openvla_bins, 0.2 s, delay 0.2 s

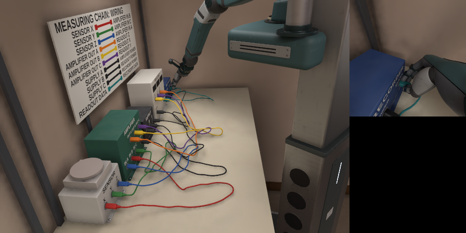R -12 -175 1526, -47 79 39, 17 -35 92, 5, tips 6 34 123, 23 51 123, 7 57 124. Base. Camera 567, -9 -89 -44

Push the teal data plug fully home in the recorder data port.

127 130 129 128 128 128 0 128 127 129 128 129 129 128 129 128 128 128 128
